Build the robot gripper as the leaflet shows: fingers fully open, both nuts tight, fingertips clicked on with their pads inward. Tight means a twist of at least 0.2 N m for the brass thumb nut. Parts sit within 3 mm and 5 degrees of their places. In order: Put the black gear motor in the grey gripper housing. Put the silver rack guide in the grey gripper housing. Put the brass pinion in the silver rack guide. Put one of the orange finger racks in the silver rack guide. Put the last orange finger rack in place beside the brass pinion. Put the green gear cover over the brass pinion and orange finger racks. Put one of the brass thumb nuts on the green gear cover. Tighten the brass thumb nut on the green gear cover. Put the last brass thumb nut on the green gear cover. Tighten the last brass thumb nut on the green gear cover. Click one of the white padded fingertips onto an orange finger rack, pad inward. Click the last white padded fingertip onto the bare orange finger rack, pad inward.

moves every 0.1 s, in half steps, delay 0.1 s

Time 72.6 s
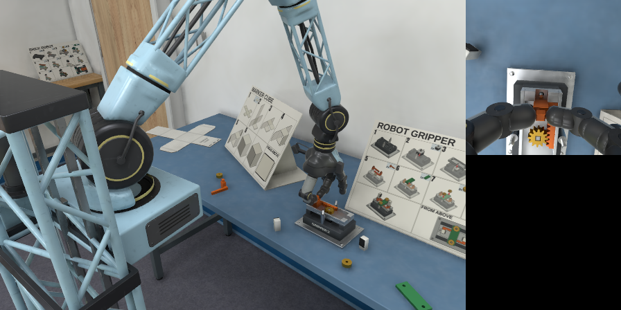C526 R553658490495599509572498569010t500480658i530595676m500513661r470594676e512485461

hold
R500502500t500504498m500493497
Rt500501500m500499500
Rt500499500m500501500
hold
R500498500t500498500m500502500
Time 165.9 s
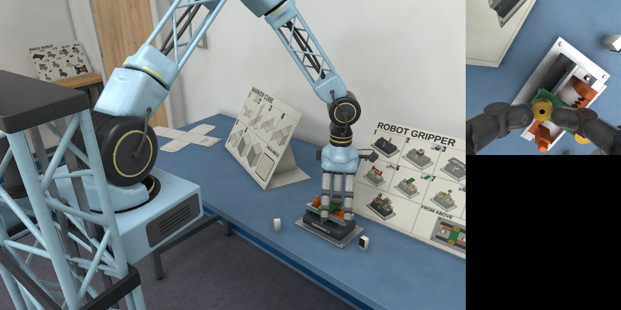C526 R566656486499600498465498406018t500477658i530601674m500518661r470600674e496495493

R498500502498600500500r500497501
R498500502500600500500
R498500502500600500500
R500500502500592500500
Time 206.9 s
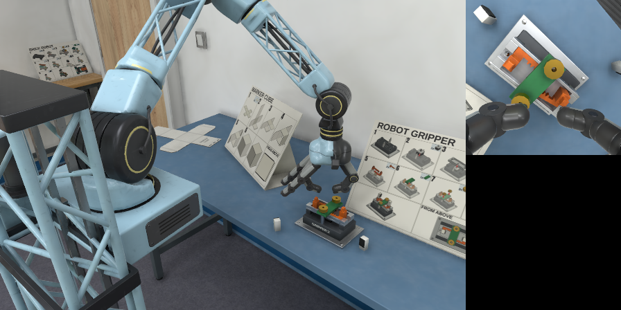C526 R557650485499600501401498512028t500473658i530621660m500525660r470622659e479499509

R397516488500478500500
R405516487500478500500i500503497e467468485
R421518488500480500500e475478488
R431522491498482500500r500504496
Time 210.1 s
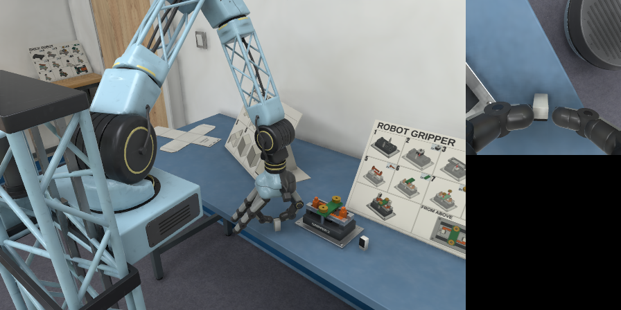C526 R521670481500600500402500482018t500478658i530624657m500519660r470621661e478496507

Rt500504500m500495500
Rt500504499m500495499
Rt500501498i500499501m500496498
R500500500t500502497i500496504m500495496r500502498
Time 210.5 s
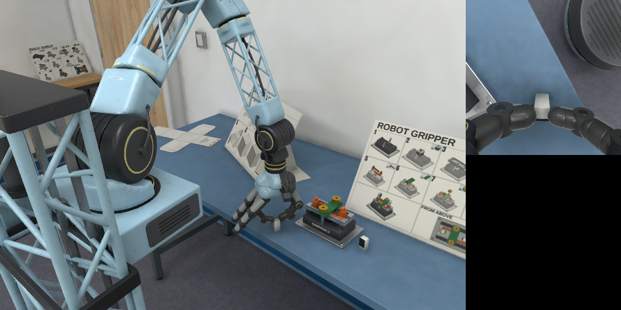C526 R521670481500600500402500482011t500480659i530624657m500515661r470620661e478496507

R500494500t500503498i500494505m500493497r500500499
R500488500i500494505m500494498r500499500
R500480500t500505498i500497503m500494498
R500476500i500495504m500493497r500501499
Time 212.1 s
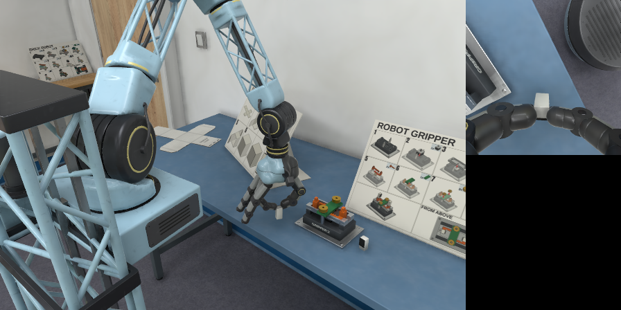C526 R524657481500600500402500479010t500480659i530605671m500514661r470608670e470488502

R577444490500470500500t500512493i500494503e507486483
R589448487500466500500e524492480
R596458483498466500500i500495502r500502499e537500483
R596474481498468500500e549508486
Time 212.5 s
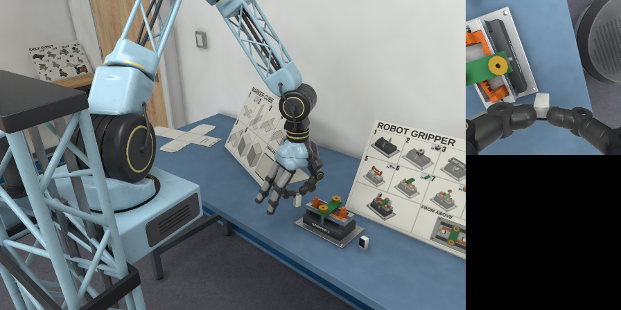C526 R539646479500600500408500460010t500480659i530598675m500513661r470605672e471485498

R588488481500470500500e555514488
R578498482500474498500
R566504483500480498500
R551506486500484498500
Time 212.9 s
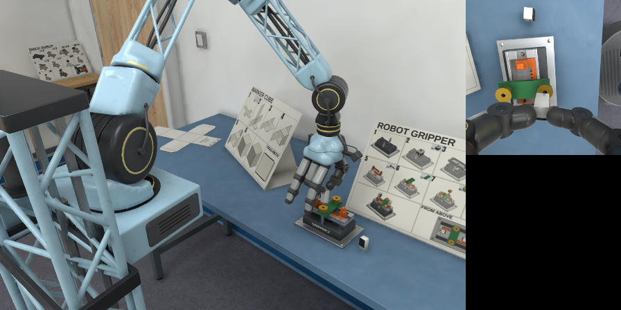C526 R557642475500600499419500441010t500480659i530595676m500513661r470608671e482487496

R541506489500486498500
R531508492500490498500
R519510493
R510506497500498500500
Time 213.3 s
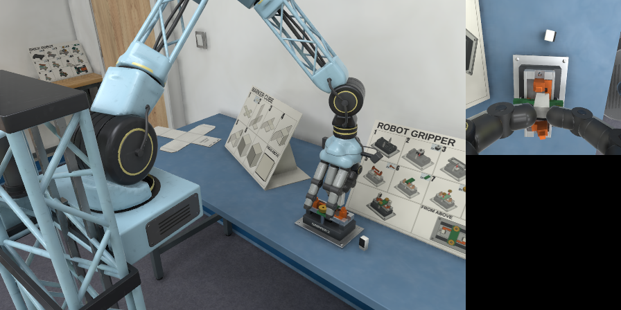C526 R566644472501600499426500433010t500480659i530595676m500513661r470608670e489490495

hold
hold
R498500500
R500502500502500498500
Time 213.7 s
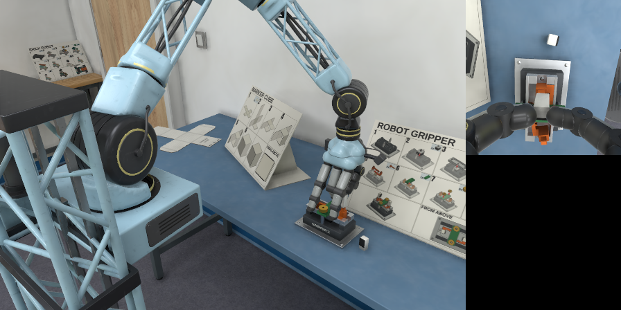C526 R567645472501600499427500432010t500480659i530595676m500513661r470608670e491491494

R500506500504498498500
R500508498508498497500
R500508498
R500506498
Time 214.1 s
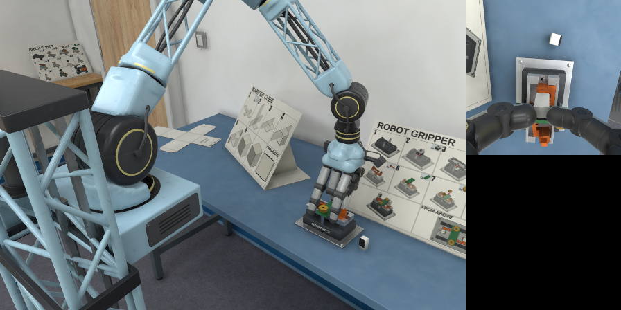C526 R567646472502600503427504431010t500480659i530595676m500513661r470608670e492490492

R500506500
R500506500
R500506500
R500506500
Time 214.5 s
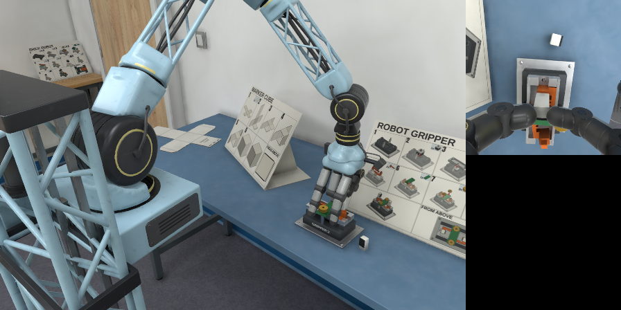C526 R568647472503600503427504431010t500480659i530595676m500514661r470608670e493490491

R500508500
R500508498
hold
R500506500
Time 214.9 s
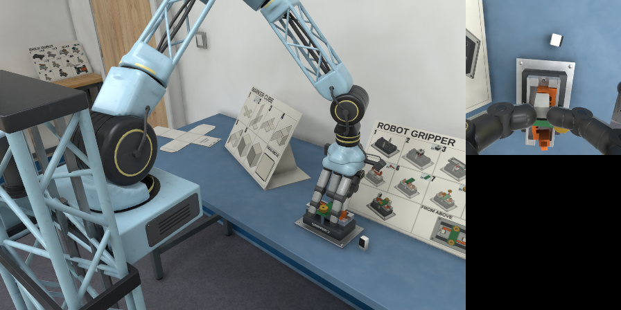C526 R568648472503600503427504431010t500480659i530595676m500514661r470608670e494490491

hold
hold
R498508500496498498500
R498510502494498498500
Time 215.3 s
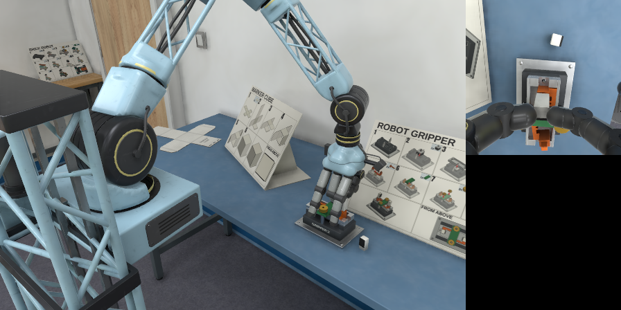C526 R568648472503600503427504431010t500480659i530595676m500514660r470608670e494491491

R498514502
R500516500498500500500
R500518498
R500516500
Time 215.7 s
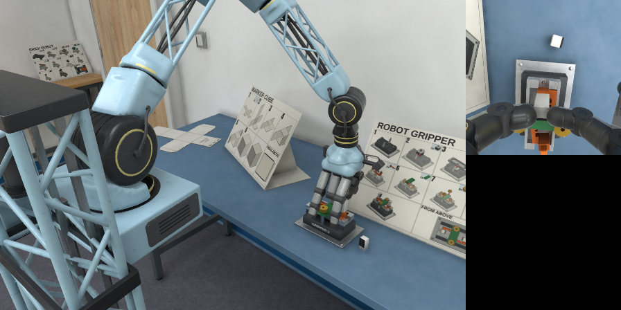C526 R568649472504600501428504431010t500480659i530595676m500514660r470608670e493492493

hold
hold
R498510500
R498506498498502500500
R498502498
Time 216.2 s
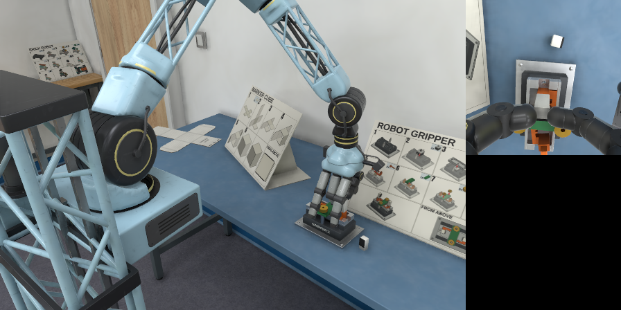C526 R568649472504600501428504431010t500481658i530595676m500514660r470608670e493492493

R498500498500502500500
hold
R500500500
R500500500
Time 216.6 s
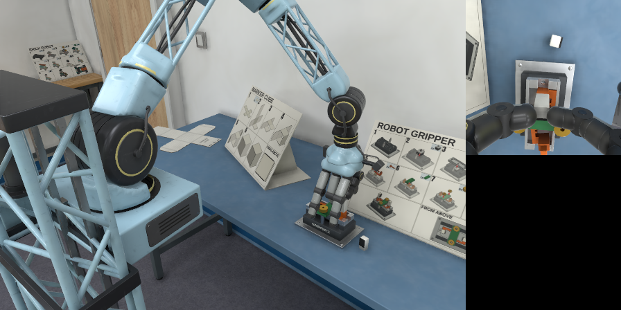C526 R568649472504600501427504432010t500480658i530595676m500514660r470608670e493491493

hold
hold
R498500500
R498502502
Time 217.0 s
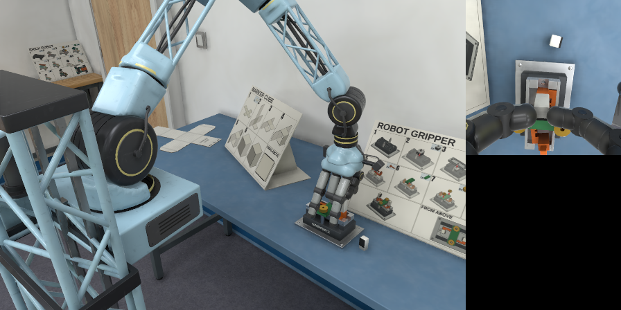C526 R568649472504600501427504432010t500481659i530595676m500514660r470608670e493491493

R498506502500498500500
R500510502
R500516500
R498520500
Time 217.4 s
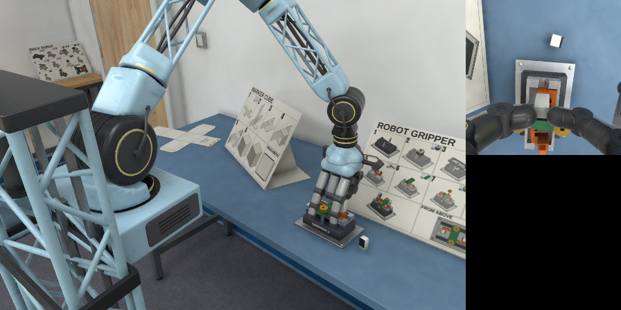C526 R567649472504600501428504431010t500481658i530595676m500514660r470608670e493491493

hold
hold
R500512500
R500506500498502502500
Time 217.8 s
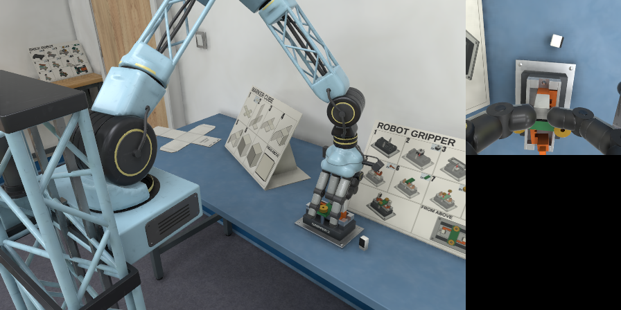C526 R567649472505600501428504431011t500480658i530595676m500514659r470608670e493491492

R502504500
R502502500
R500500500
R500500500
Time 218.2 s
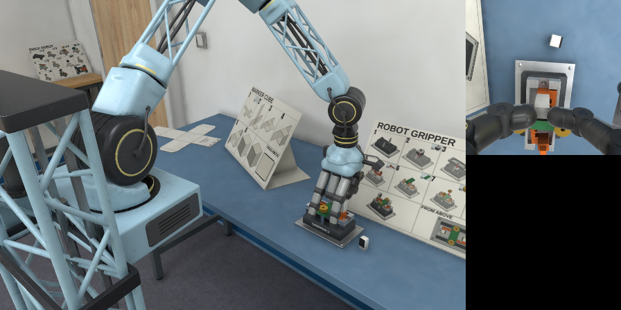C526 R568649472504600500427503432010t500481658i530595676m500514660r470608670e493492493

hold
hold
R500502498504500502500
R500504500508498505500
R500508500
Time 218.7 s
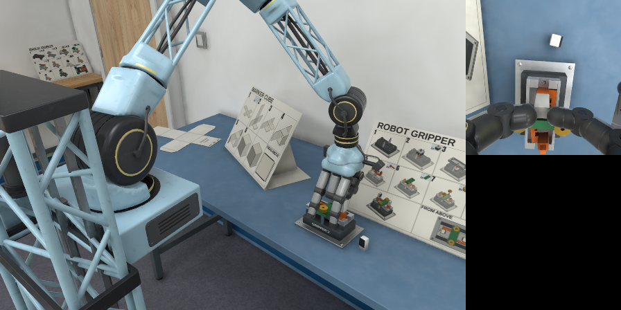C526 R568649472503600502427503432010t500481658i530595676m500514660r470608670e493492493

R498512500
R498518500
R498524500500500502500
hold
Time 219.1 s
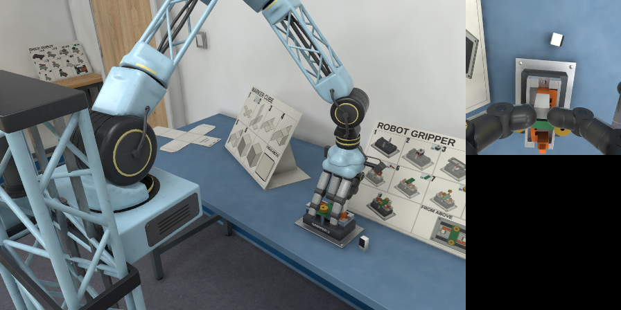C526 R568649472502600504428504431010t500480658i530595676m500514659r470608670e495491491

hold
R498516500
R498510500500502502500
R500506500
R502504500
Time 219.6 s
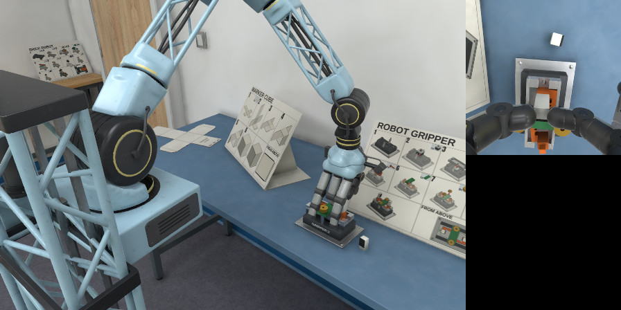C526 R568649472502600504427504432011t500480657i530595676m500514659r470608670e496491491

hold
R500504500
hold
R500504500
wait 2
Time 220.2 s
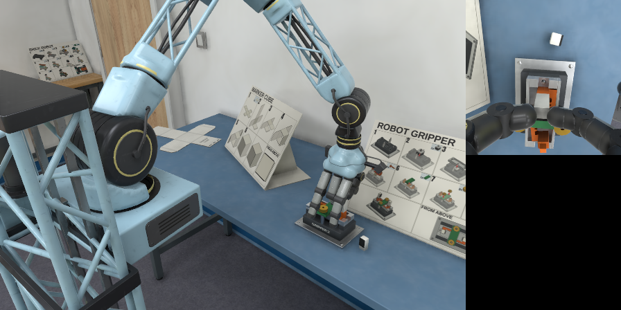C526 R568649472501600504427503432010t500480658i530595676m500514660r470608670e495491491

Rt500506497m500491496
R502506500t500499500m500499500
Rm500501500
Rt500499500
Rt500499500m500502500
Rt500498500
Rt500494500i500502499m500506500r500501499
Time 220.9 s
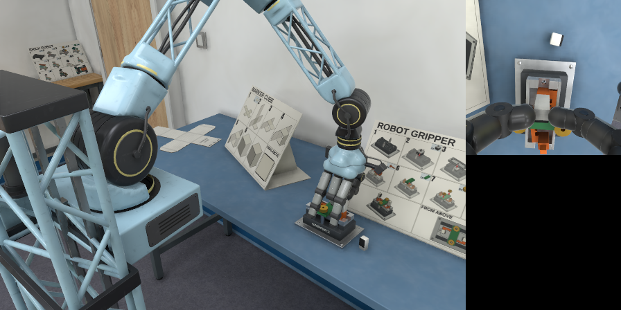C526 R568650472501600504427503432013t500479658i530595676m500516660r470608670e496492491

Rt500491500i500514492m500511500r500509494
Rt500493500i500520489r500513490
Rt500498500i500518490m500505500r500511492
Ri500513491r500509492
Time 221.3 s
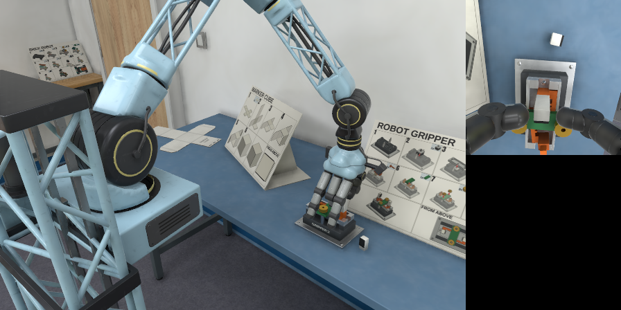C526 R568650472501600504427503432030t500472658i530609668m500525659r470616664e496492491

Ri500511491r500506495
Ri500509493
hold
R500498498i500503497r500501499
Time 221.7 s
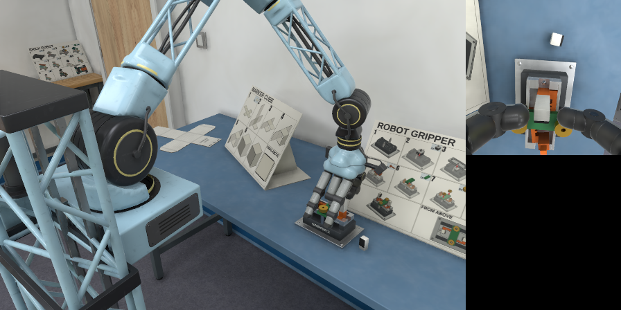C526 R568650472501600504427503432029t500473658i530623658m500525659r470624657e496492491

R500494498i500501499
R500488498
R500482500
R500478502r500502498
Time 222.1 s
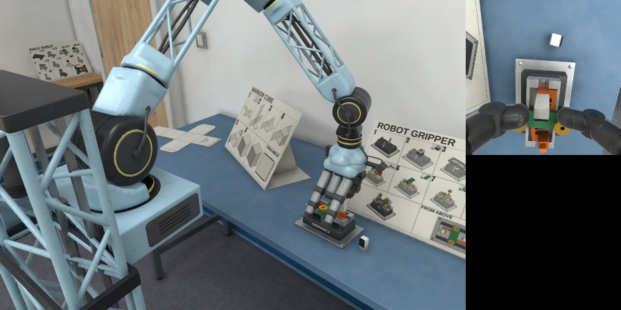C526 R568648472501600504427503432029t500473658i530625657m500525659r470623659e495491491

R498476502
R502482494500502500500
R511494483498506500500
R522510470498510500500
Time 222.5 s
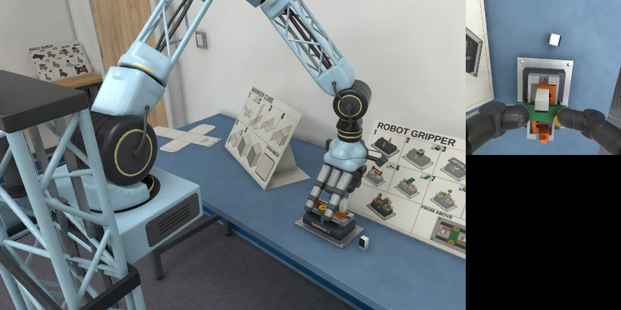C526 R568644471501600504426504433029t500473658i530625657m500525659r470623659e493489490

R529526458498512502500
R530538452498514502500
R526546452498514500500r500503497
R521546458498512500500
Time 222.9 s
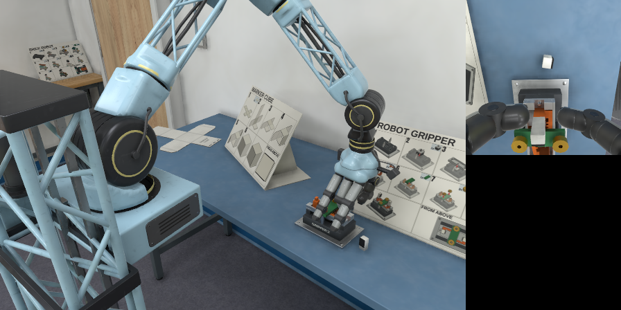C526 R574650462501600502420502440029t500473658i530625657m500525659r470623659e500494489

R517540465498508500500
R514532475498506500500
R509524485498504500500
R507514492
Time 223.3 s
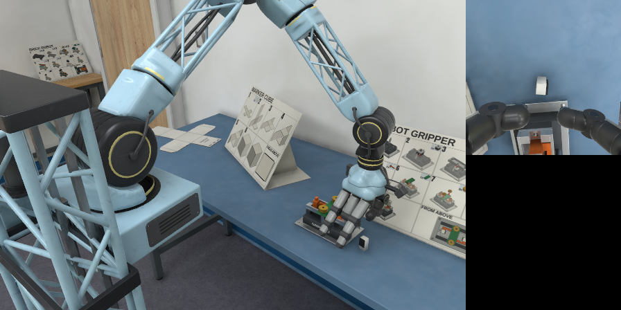C526 R577658456500600500417500444029t500473658i530625657m500525659r470622659e508501489

R504506496500502500500
hold
R500500500
hold
R500510500
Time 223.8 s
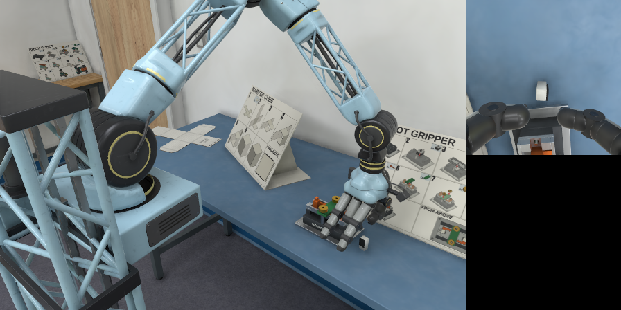C526 R578659455500600500416500445029t500473658i530625657m500525659r470622659e510502488

R502526500
R502538500500502500500
R500538500e515528507
R498532498e513524507
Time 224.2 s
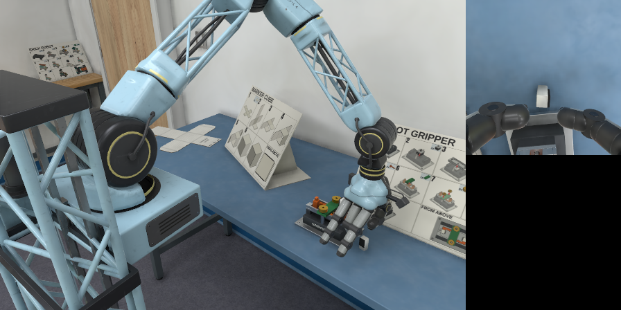C526 R578665455500600500416500446029t500473658i530625657m500525659r470622659e513505489

R500524498e512516503
R502514498e508508499
R500508498e504504498
R498504500e502502498
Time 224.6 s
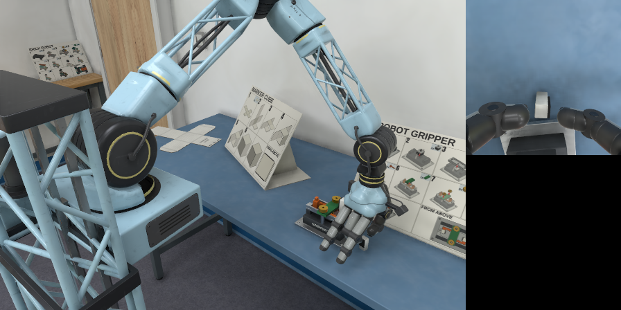C526 R578669455500600500416500446029t500473658i530625657m500525659r470622659e515509490

Re502500500
hold
hold
hold
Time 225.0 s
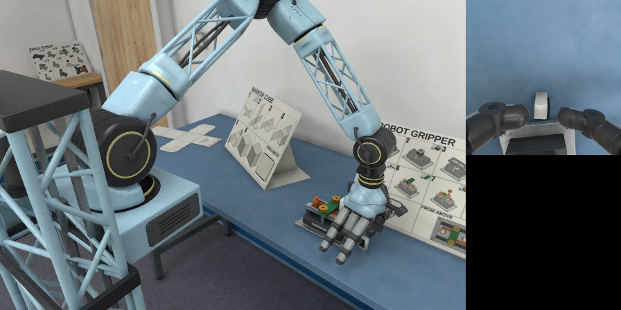C526 R578670455500600500416500446029t500473658i530625657m500525659r470622659e515509489

R500500502
R502502504500498500500
hold
R500500502
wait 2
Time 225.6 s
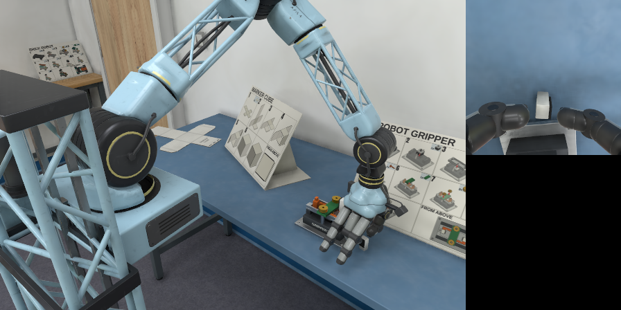C526 R578670455500600500416500445029t500473658i530625657m500525659r470622659e515510490

Rt500501500m500499500r500502498
Rt500505500m500496500
hold
Rm500496501r500503497
Rt500503500m500496501
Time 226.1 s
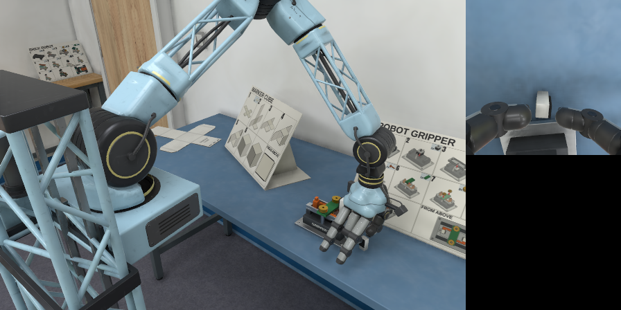C526 R578670455500600500416500445023t500476658i530625657m500522659r470621660e515510490

Rt500503500m500496500
Rt500503500m500495500
Rt500503500m500495500
Rt500504500m500495500
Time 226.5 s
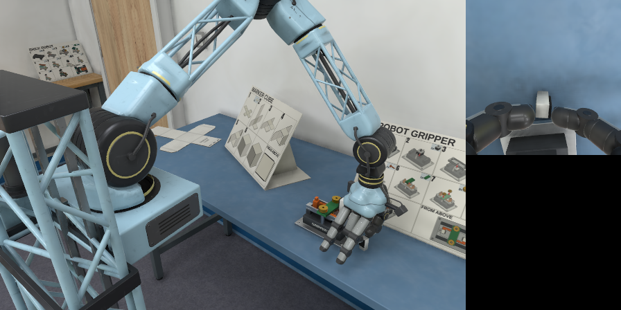C526 R578670455500600500416500445016t500479658i530625657m500518660r470621660e515510490

Rt500504500m500495500
Rt500499500m500499500
Rt500502498i500498502m500495497r500502498
Ri500494505r500501499
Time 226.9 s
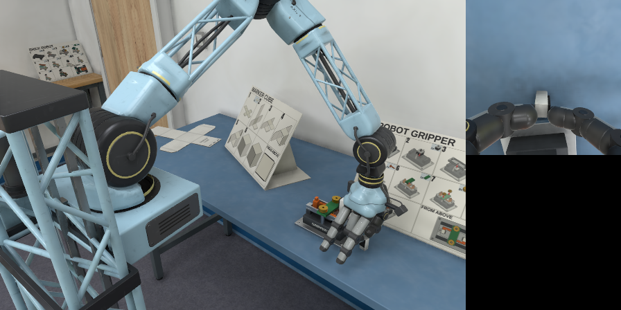C526 R578670455500600500416500445010t500481659i530625657m500515661r470621660e515510490

R500496500t500504498i500493506m500494497r500499500
R500490500i500493506m500493497r500499500
R500480498t500505498i500493505r500499500
R498474498t500505497i500494504m500492496r500501499
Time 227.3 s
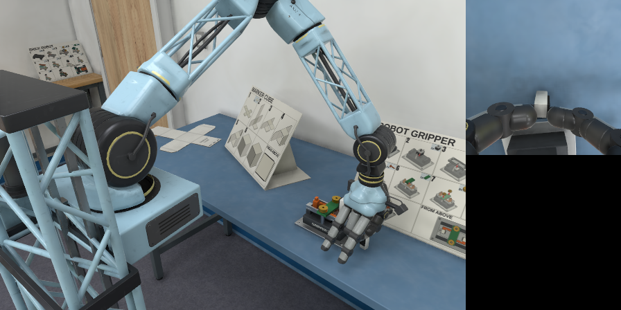C526 R578668455500600500416500445010t500481658i530618663m500514660r470615665e515509490

R500470498
R502472500t500506496i500495503m500490495r500502498
R504482500t500507497i500495504
Rt500507496i500494504m500489494r500502499
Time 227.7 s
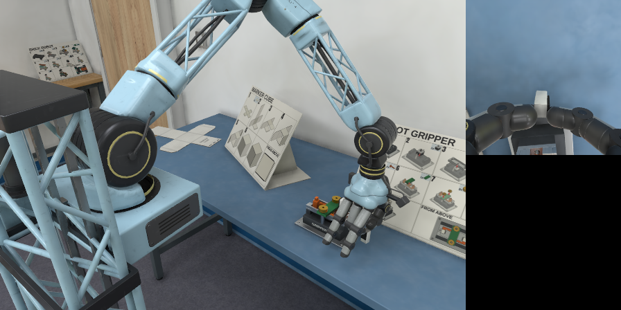C526 R579663455500600500416501445009t500481658i530611667m500514660r470612668e512505489

Rt500508496i500495503r500503498
Ri500496502m500488494r500502498
R498496500t500509495i500496502m500487493
R496484502500498500500i500496502m500486493r500499501
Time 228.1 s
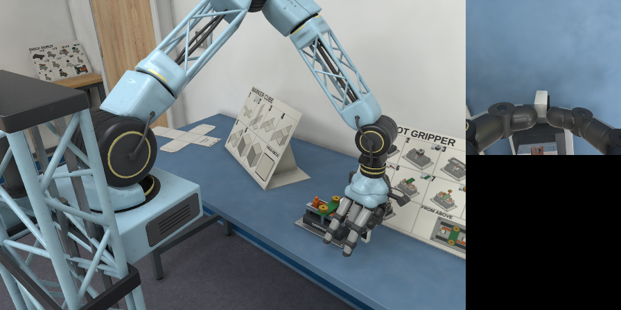C526 R579662455500600500416500445008t500481658i530605671m500513660r470612667e512505489

R492470503500492500500t500510494i500495503m500486492r500494504
R484454505502478500500
R473442508502460500500t500511494i500495502m500485491r500495503
R459436515502438502500i500496502m500484491r500496502
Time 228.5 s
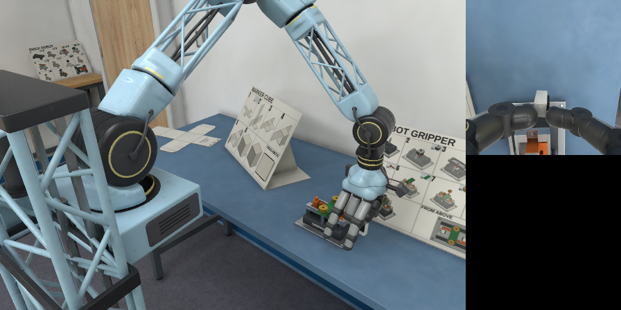C526 R576655456500600501423501436008t500482658i530600674m500513660r470607670e508500488

R444438524502420502500i500496502r500496502
R437454531502412502500r500495503
R435472537500410502500t500510494i500498501m500486492r500495503
R440486547500410504500t500508497i500498501m500490496r500495502
